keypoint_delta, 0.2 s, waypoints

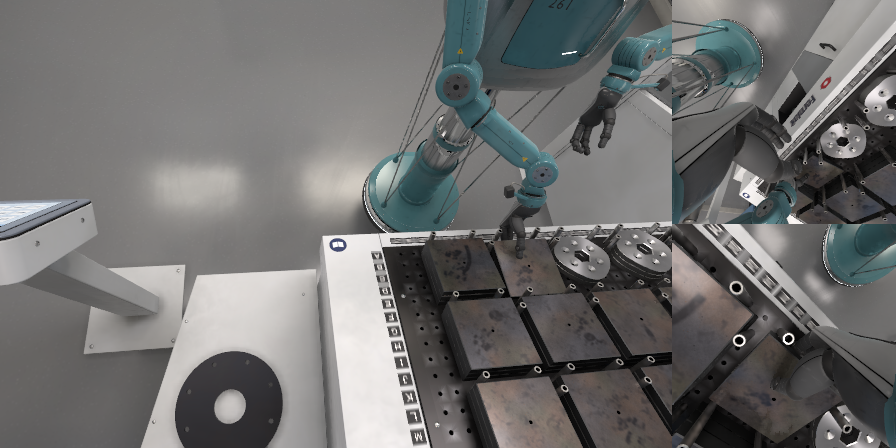R 550 862 280, 7 28 -96, -1 96 28, 15, tips 14 34 124, 19 65 125, 3 64 127. L 733 736 532, -21 19 -96, 12 -97 -22, 32, tips 15 -23 124, 21 -70 125, 4 -71 125. Base. Camera 1217, 9 92 37, 99 -10 0

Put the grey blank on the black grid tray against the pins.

R498504503499529508499503504t503523491i501486496m501492497 L500500501t500500500i500500500m500499500 B500500500
